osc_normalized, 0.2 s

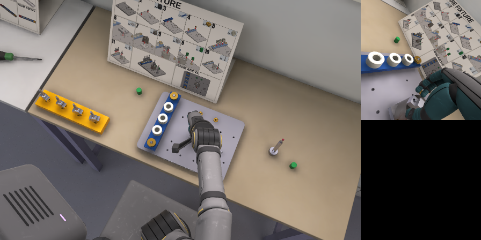R 375 67 92, -2 0 -100, 85 53 -2, 33, tips 13 17 105, 18 62 105, 3 63 105. Base. Camera 9 -63 1126, 34 16 -93, 44 -90 1

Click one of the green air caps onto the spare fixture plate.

[0.009, 0.027, 0.109, -0.004, 0.005, 0.028, 0.14, 0.000, 0.000, 0.000, 0.000, 0.000, 0.000, 0.000, -0.006, 0.000, 0.000, 0.000, 0.000]
